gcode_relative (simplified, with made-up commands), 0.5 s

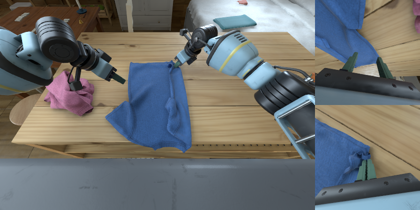R 713 -104 841, 33 33 -88, 71 -70 0, 3. L 532 161 931, 36 -30 -88, 64 77 0, 56. Base. Head 0 58. Camera 193 0 1266, 53 0 -85, 0 -100 0

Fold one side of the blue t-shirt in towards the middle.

T1 G91 G1 X4.9 Y-3.9 Z1.1 A0.0 B0.0 C0.0 S24.1
